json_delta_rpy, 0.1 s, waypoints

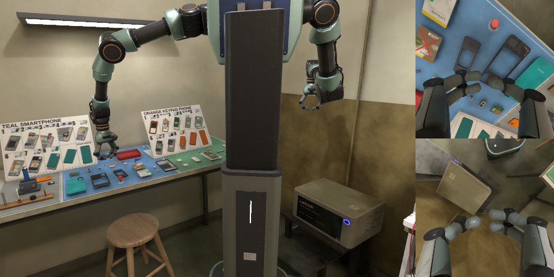R 490 -321 266, 0 0 -100, 20 98 0, 13, tips 0 -15 130, 12 14 130, -12 15 131. L 77 688 99, 1 1 -100, -94 34 0, 11, tips 0 14 129, 12 -13 131, -12 -13 130. Base. Camera -960 8 511, 95 17 -27, 17 -99 -3

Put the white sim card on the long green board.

{"right": {"position": {"x": -0.1, "y": -0.2, "z": 0.0}, "rotation": {"roll": 0.1, "pitch": -0.1, "yaw": 0.5}, "grip": 0.11, "thumb": {"thumb_x": 0.0, "thumb_y": 0.1, "thumb_z": 0.0}, "index": {"index_x": 0.0, "index_y": 0.3, "index_z": 0.1}, "middle": {"middle_x": 0.0, "middle_y": 0.4, "middle_z": 0.0}}, "left": {"position": {"x": 0.5, "y": -0.2, "z": -0.5}, "rotation": {"roll": -0.3, "pitch": 0.1, "yaw": 0.5}, "thumb": {"thumb_x": 0.0, "thumb_y": 0.4, "thumb_z": -0.4}, "index": {"index_x": 0.0, "index_y": 0.4, "index_z": -1.0}, "middle": {"middle_x": 0.0, "middle_y": -0.5, "middle_z": 0.2}}, "base": {"forward": 0.3, "left": 0.4, "turn_left": 0.0}}
